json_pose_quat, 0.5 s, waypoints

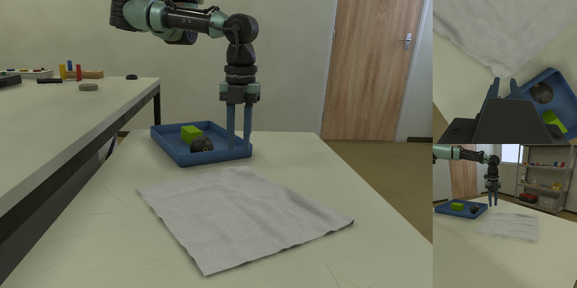R 493 169 788, 1 2 -100, -35 -94 -2, 24. Camera 1189 103 1019, -95 2 -32, 1 100 2
{"arm": {"position": [0.493, 0.169, 0.788], "rotation": [0.011, -0.984, 0.177, -0.004], "gripper": 0.024}}

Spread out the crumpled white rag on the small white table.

{"arm": {"position": [0.505, 0.135, 0.776], "rotation": [0.018, -0.894, 0.447, -0.011]}}
